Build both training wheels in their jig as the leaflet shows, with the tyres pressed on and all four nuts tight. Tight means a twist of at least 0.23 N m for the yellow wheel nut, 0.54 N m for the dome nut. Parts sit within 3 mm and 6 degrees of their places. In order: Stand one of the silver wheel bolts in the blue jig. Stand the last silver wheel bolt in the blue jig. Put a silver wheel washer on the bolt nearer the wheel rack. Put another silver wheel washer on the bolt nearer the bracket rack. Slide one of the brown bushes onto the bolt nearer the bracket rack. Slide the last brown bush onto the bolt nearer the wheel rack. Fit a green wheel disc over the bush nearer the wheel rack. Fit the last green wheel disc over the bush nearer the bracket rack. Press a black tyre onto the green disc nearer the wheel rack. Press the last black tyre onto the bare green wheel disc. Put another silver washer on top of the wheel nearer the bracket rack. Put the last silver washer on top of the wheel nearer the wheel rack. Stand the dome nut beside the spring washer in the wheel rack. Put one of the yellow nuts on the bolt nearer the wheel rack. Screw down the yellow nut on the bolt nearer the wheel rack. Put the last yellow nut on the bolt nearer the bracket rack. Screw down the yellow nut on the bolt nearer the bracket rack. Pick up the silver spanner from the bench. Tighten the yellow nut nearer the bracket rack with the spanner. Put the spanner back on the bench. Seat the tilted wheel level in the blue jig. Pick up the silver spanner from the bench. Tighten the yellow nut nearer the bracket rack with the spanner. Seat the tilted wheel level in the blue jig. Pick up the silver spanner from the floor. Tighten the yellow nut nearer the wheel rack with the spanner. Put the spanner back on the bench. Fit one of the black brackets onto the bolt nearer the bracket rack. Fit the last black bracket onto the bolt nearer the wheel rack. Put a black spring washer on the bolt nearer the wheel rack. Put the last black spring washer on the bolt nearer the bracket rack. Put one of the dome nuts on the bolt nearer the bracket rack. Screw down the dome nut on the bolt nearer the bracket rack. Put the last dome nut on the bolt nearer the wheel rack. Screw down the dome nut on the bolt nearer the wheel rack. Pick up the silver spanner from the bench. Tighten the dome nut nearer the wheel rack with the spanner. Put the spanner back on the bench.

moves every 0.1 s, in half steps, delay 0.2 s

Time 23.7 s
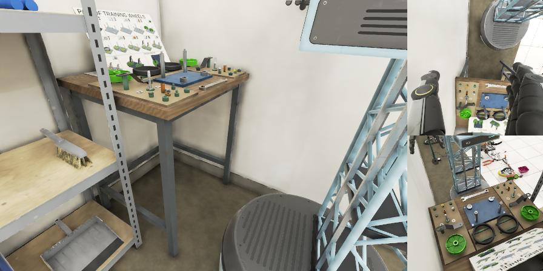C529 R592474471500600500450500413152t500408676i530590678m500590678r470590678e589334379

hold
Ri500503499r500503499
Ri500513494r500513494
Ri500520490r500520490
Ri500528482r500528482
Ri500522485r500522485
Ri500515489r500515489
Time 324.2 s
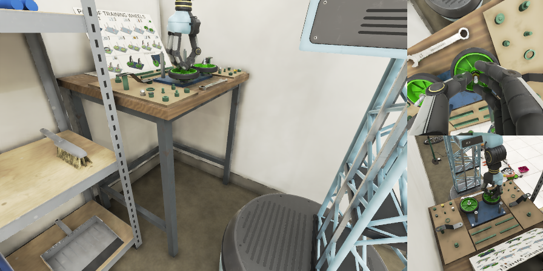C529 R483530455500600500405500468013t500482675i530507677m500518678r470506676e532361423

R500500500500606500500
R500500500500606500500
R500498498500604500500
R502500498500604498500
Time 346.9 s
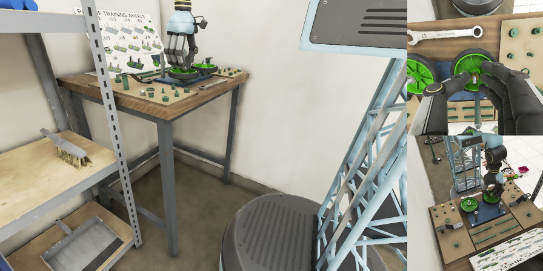C529 R483530455500600500436500423019t500478676i530520678m500521678r470518678e538362430

Rt500499500i500496500m500496500r500495500
Ri500496500m500499500r500495500
Rt500498500i500496500m500501500r500495500
Ri500496500m500501500r500495500
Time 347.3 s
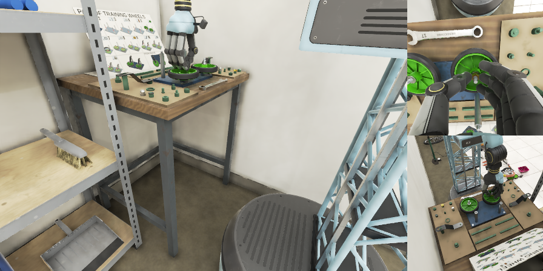C529 R483530455500600500436500423015t500479676i530515678m500518678r470513678e538362430

Ri500496500r500495500
Ri500496500
Ri500495500
Rt500501500i500499500
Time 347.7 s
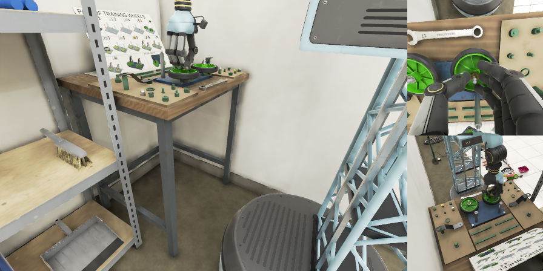C529 R483530455500600500436500423017t500479676i530511678m500519678r470507678e538362430

R498502500t500504499m500498500r500499500
Rt500506498i500500499m500497499r500497499
Rt500508497i500498499m500496499r500496498
hold
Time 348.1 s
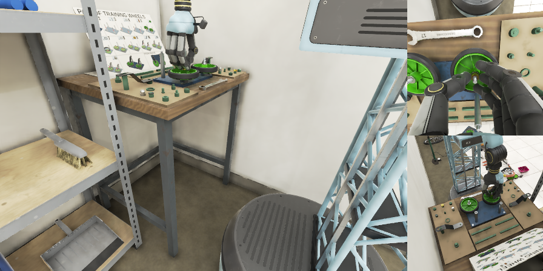C529 R482530455500600500436500423015t500481676i530509678m500518678r470506678e537362430

Ri500498499m500495498
Rm500494498
Rr500499500
R500500500500514500500
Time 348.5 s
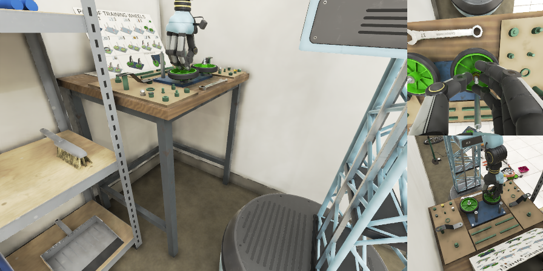C529 R482530455500600500436500423013t500483675i530507677m500519678r470503676e537362430

R500500500500542500500
R500500500500564500500
R500500500500572500500
R500500500500574500500
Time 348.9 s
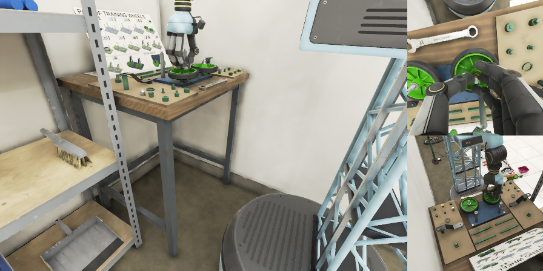C529 R482530455500600500419500441013t500483675i530507676m500519678r470502676e535362427

R500500500500574500500
R500498500502560500500
R500498500502532500500
R500500500500510500500
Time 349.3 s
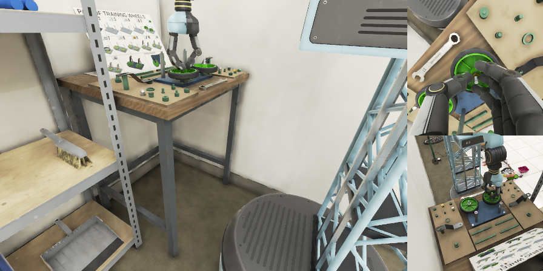C529 R483530455500600500401500487013t500483675i530507676m500519678r470502676e531361422

R500500500
hold
hold
hold
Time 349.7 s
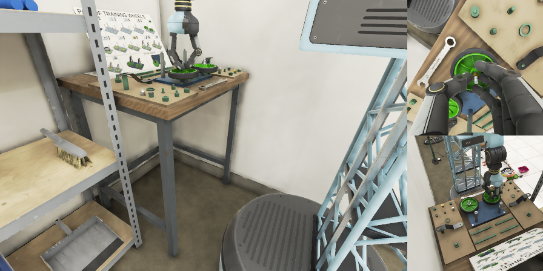C529 R482530455500600500400500492013t500483675i530507676m500519678r470502676e531361422

R500500500500538500500
R500500500500578500500
R498500498500598500500
R500500500500598500500
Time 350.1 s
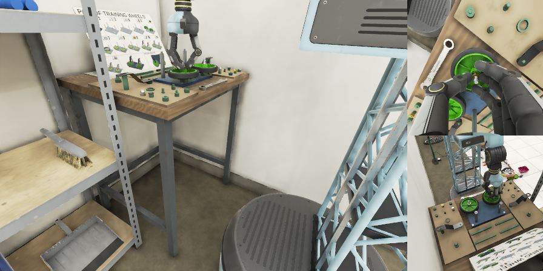C529 R483530455500600500401500517013t500483675i530507676m500519678r470502676e529361419

R502500500500598500500
R500500500500592500500
R500498500500560498500
R500498500
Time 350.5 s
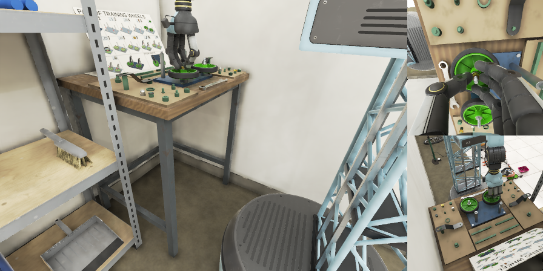C529 R483530455500600500435500576013t500483675i530507676m500519678r470502676e523361412

hold
Rt500504499m500493498
R500500500
R500500500500520500500
R500500500500558500500
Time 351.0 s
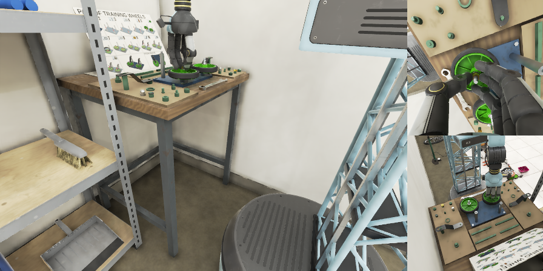C529 R483530455500600500443500582013t500483675i530507676m500519678r470502676e521362411

R500500500500588500500
R500500500500598500500i500499500
R500500500500598500500
R500500500502598500500
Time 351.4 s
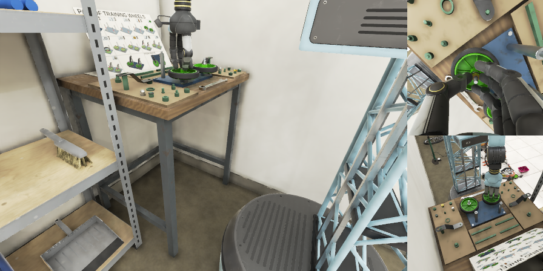C529 R483530455500600500482500598013t500483675i530507676m500519678r470502676e517363406

R500500500502578500500
R500500500500540500500
R502500500
hold
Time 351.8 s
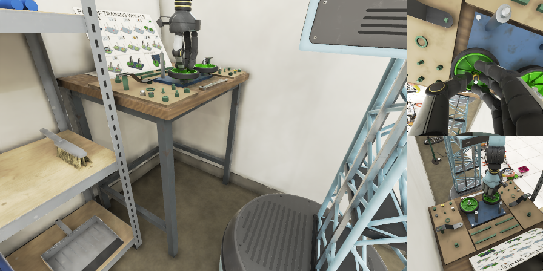C529 R483530455500600500541500591013t500483675i530506676m500519678r470502676e513364400

hold
hold
hold
R500500500500536500500e482508478
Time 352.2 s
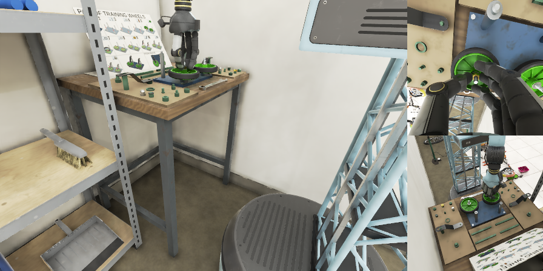C529 R483530455500600500542500591013t500483675i530506676m500519678r470502676e513364400

R500500500500572500500m500492497
R500502498500590498500
R502500500500590498500
R500500500500590500500
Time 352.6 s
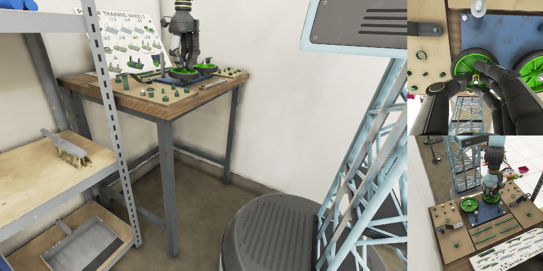C529 R483530455500600500568500573013t500483675i530506676m500518678r470502676e508366394

R500500500502584500500
R500500500500554500500
R500500500500522500500
hold
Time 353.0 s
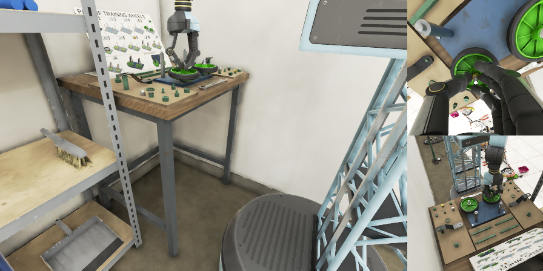C529 R483530455500600500598500521013t500482675i530506676m500518678r470502676e503369388

hold
hold
R502500500500532498500
R502500500500564500500
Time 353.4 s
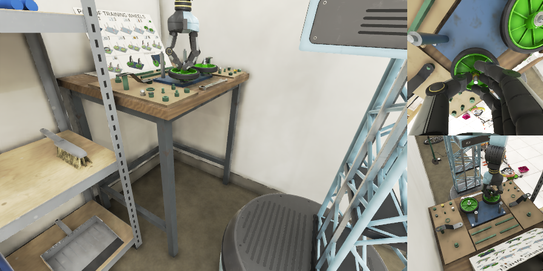C529 R483530455500600500599500517013t500482675i530506676m500518678r470502676e503369388

R500500498500580500500
R500500500500582500500
R500500500500582500500
R498500500500578500500
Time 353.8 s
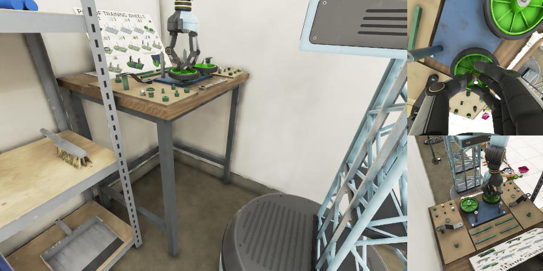C529 R483530455500600500597500475013t500482675i530506676m500518678r470502676e498373382

R500500500500550500500
hold
hold
hold
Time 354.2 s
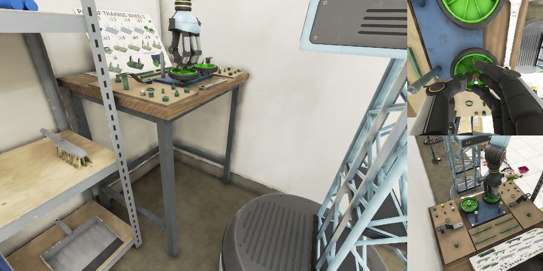C529 R483530455500600500577500436013t500482675i530506676m500518678r470502676e495376378

Rt500502500m500496499
Rt500501500m500499500
Rt500499500i500501500m500501500r500501500
hold
Rt500499500i500502500m500501500r500502500
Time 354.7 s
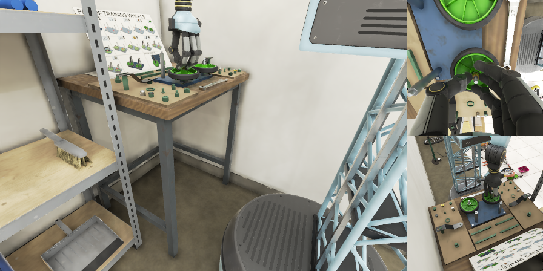C529 R483530455500600500577500436014t500482676i530506676m500519678r470502676e495376378

Rt500498500i500502500m500501500r500502500
Rt500494499i500506500m500505499r500506500
Rt500489500i500514501m500508500r500514501
Rt500488500i500517502m500510500r500515501
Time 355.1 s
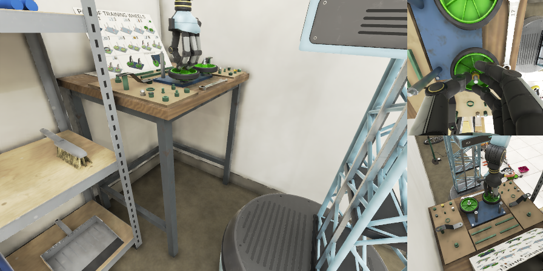C529 R483530455500600500577500436017t500480676i530508676m500520678r470504676e495376378

Rt500492500i500514501m500507500r500517501
Rt500497500i500508501m500503500r500513501
Rt500501500i500504500m500499500
Rm500498500
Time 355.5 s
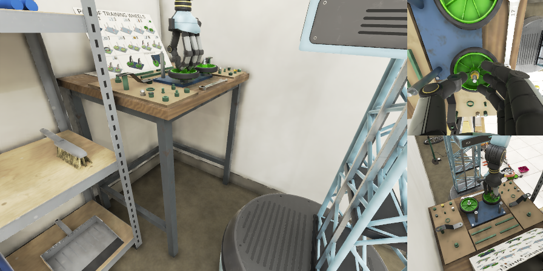C529 R483530455500600500577500436037t500469675i530524678m500530678r470521677e495376378

Rm500497500
Rm500498500
hold
R500500500500480500500
R500500500500442500500
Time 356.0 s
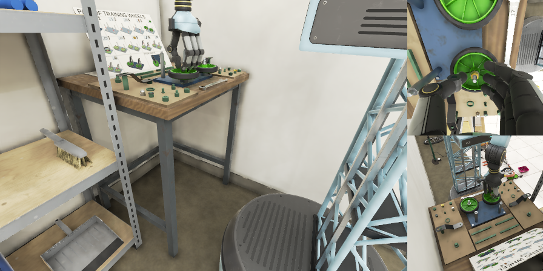C529 R483530455500600500577500436033t500470675i530527678m500527678r470527678e495376378

R500498500500412500500
R502498500500398500500
R500500500500394500500
R500500500500394500500
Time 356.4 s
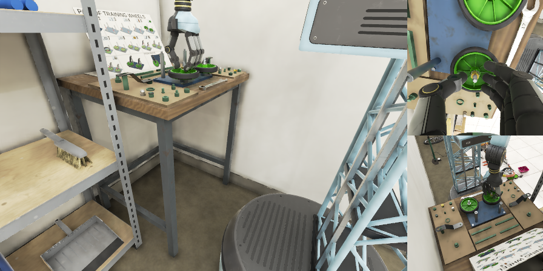C529 R483530455500600500597500475033t500471675i530527678m500527678r470527678e500371384

R500498500500394500500e531480537
R500498500500394500500
R500500500500392500500
R502500500500390500500
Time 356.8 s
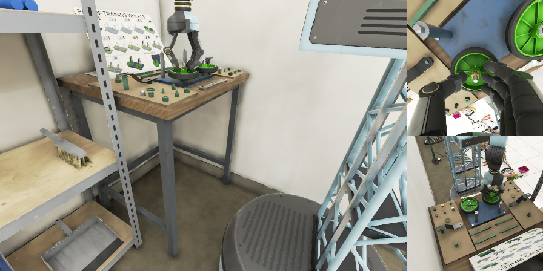C529 R483530455500600500588500548033t500471675i530527678m500527678r470527678e506367392

R502500500500390500500
R500498500500390500500
R500500500498390500500
R500498500498390500500
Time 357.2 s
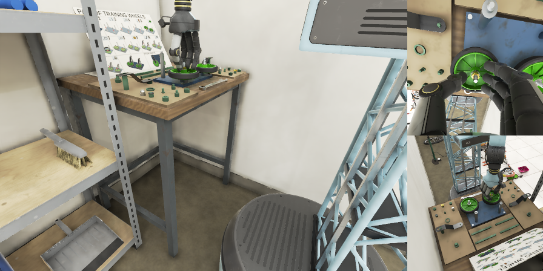C529 R483530455500600501529499596033t500471675i530527678m500527678r470527678e514363401

R500500500498390500500
R500500500500390500500
R500500500500390502500
R500500500498390502500
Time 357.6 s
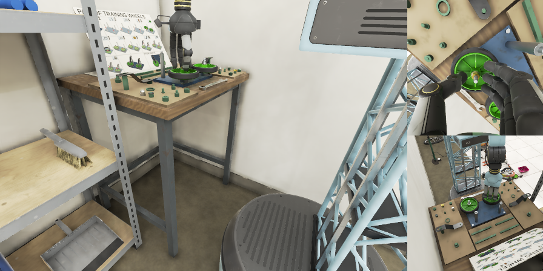C529 R483530455501600500453500588033t500471675i530527678m500527678r470527678e521362410

R502500500498390500500
R500500500500390500500
R500498498500390500500
R502498500500390500500
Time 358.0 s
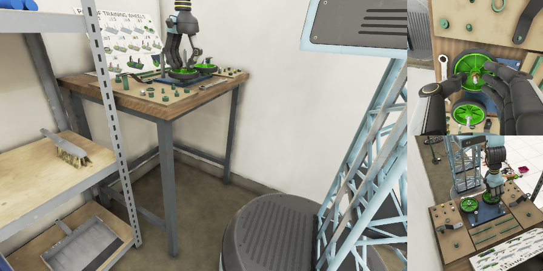C529 R483530455500600500404500529033t500471675i530527678m500527678r470527678e528361418

R502500502500390500500
R500502500498390500500
R500500500498390500500
R500500500500390500500
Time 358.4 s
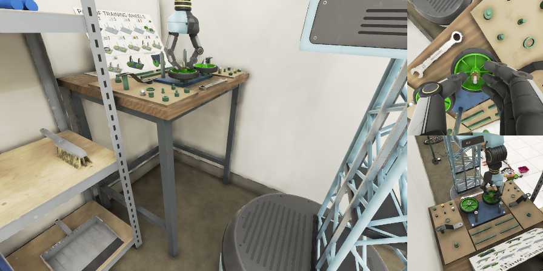C529 R483530455500600500412500452033t500471675i530527678m500527678r470527678e535362427

R500500500500390502500
R500500498500390500500
R500500502500390500500
R500500500500390500500e533516539
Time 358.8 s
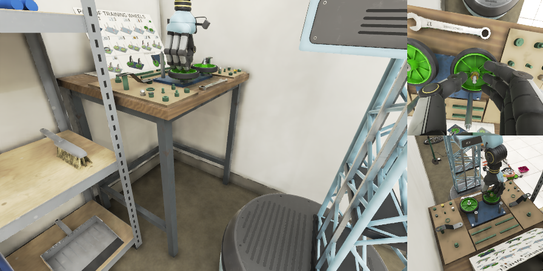C529 R482530455500600500472500404033t500471675i530527678m500527678r470527678e542364435

R500502500498390500500
R500502500498390500500
R500500502500400502500
R500500500500438502500
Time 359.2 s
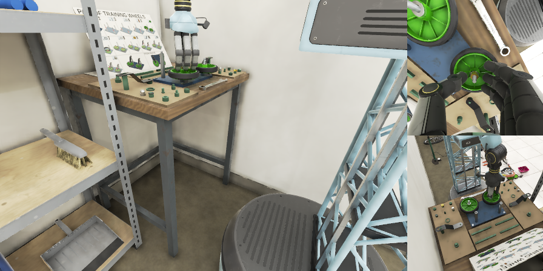C529 R483530455501600500548500412033t500471675i530527678m500527678r470527678e549367444

hold
R498500498500498500500
Rt500501500i500499500m500498500r500498500
Rt500504500i500496500m500495500r500495500
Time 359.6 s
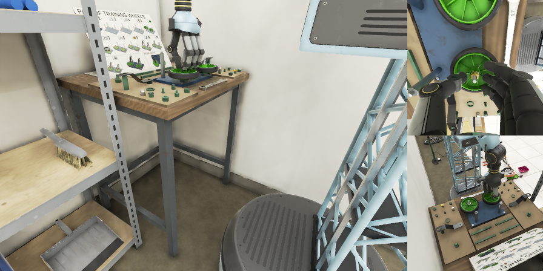C529 R483530455500600500577500436033t500471675i530527678m500527678r470527678e552369448

hold
Rt500504500i500496500m500495500r500495500
Rt500504500i500496500m500495500r500495500
Rt500504500i500496500m500495500r500495500
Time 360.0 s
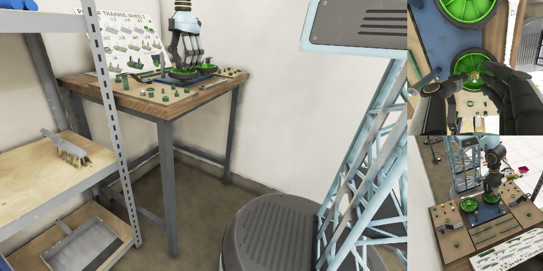C529 R483530455500600500577500436026t500474675i530524678m500523678r470523678e552369447

Rt500504500i500496500m500495500r500495500
Rt500504500i500496500m500495500r500495500
Rt500504500i500496500m500495500r500495500
Rt500504500i500496500m500499500r500495500
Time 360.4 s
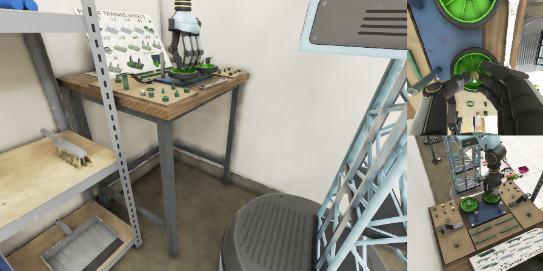C529 R483530455500600500576500436016t500478675i530519678m500517678r470517678e552369447

Rt500499500i500496500r500495500
Ri500496500m500500499r500495500
Ri500496500r500495500
Ri500496500r500496500
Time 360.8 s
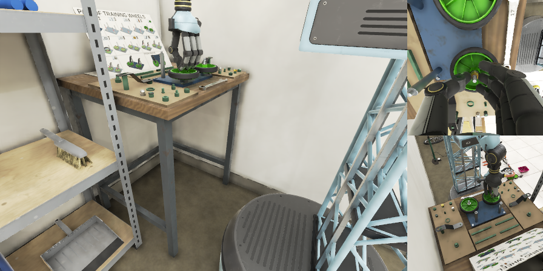C529 R483530455500600500576500436015t500479676i530515678m500517679r470511678e552369447

Ri500495500
Ri500495500
Ri500501500
Rt500503499i500500499m500498499r500499499
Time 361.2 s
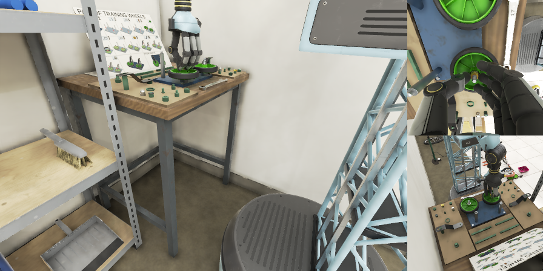C529 R483530455500600500576500436016t500478676i530510678m500517678r470507678e552369447

Rt500506498i500500499m500497499r500497499
Rt500507498i500498499m500496499
Rr500497499
Ri500498499m500495498
